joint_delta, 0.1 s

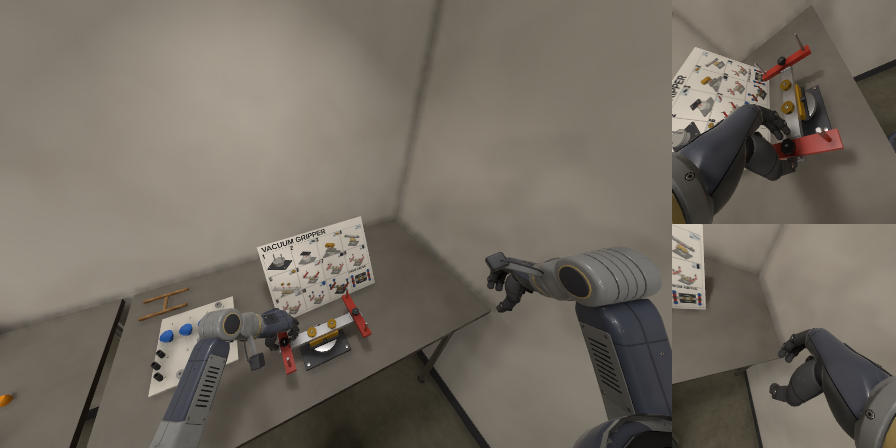R joints 82 51 -54 123 42 -105 27, 393 -391 369, 0 0 -100, 92 -39 0, 44, tips 15 18 124, 24 76 125, 6 76 125, -10 40 66, -22 39 59. L joints 58 13 -64 95 38 -75 -47, 441 125 123, 0 0 -100, -60 80 0, 37, tips 15 -21 124, 24 -73 125, 7 -73 125, -10 -40 66, -22 -39 60. Torso joints 780. Base. Camera 119 -7 805, 79 -5 -61, -7 -100 0

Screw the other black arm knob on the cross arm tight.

R500500500500500500500501t500500500i500500500m500501500r500500500l500500500 L500500500500501500500492t500494500i500505500m500506500r500500500l500500500 B500500500
